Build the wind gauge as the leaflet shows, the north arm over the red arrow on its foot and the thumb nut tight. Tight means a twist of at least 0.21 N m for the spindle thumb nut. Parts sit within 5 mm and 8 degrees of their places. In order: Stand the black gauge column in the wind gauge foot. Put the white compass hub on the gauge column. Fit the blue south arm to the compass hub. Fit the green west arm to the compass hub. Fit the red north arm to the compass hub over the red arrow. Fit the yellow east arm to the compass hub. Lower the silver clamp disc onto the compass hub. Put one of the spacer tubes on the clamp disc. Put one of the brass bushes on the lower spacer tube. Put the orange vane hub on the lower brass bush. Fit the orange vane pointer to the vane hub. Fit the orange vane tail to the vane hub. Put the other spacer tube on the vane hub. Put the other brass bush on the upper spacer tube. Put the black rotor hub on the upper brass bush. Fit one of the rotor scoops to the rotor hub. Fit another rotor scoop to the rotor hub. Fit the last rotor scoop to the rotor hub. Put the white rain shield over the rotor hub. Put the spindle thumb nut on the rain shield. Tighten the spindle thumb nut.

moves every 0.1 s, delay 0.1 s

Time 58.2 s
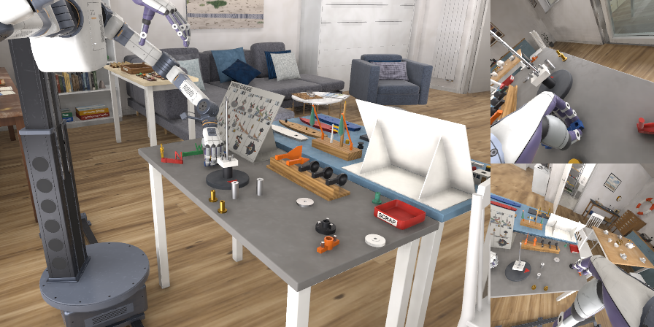C522 R448523529499599514600500505096t515488623i521606624m504606625r487607622l472604602e358509484 L465647632494600498469500595011t516469625i521442626m504442625r487446623l472447609e413562710

L500481500
L500479499t500486496
L500483499
Lt499485495
Li499511496
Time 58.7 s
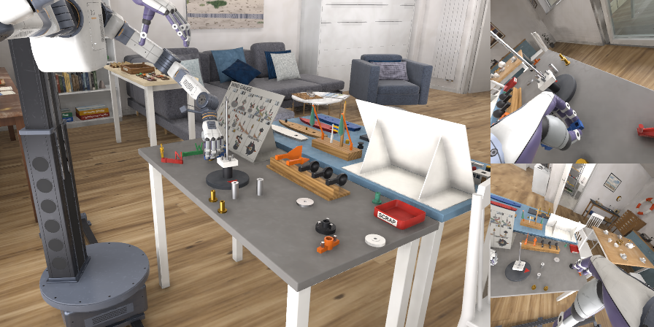C522 R448522529499599514600500505096t515488623i521606624m504606625r487607622l472604602e358509484 L465639632494600498469500595011t516469625i521442627m504442625r487447622l472447609e414559714

L500500500
hold
L500499500t499484495
L502491497500496500500
L505481493500491500500
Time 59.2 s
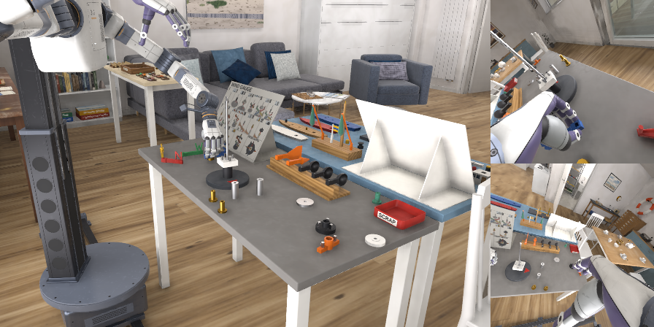C522 R448523529499599514600500505096t515488623i521606624m504606625r487607622l472604602e358509484 L465639632494600498469500595011t516469625i521443626m504442625r487447622l472447609e414558714

L509479488500482500500t499483495
L511484484500475500500
L511486480500470500500
L512486478499468499500
L512486478499468499500
